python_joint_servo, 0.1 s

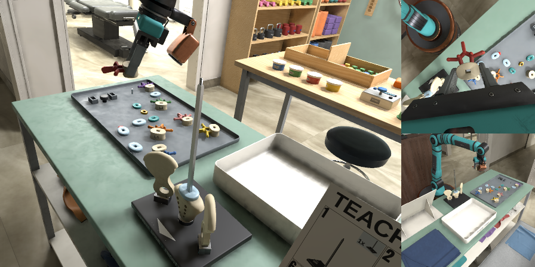R joints -12 7 86 13 105 38, 635 173 1029, -36 14 -92, 40 91 -2, 50. Camera 337 -446 1268, 56 65 -52, 79 -60 10
arm.servo_j([-0.213, 0.122, 1.507, 0.222, 1.841, 0.657])
arm.gripper.move(0.050)

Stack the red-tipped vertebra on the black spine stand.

arm.servo_j([-0.114, 0.061, 1.529, 0.322, 1.778, 1.035])
arm.gripper.move(0.040)
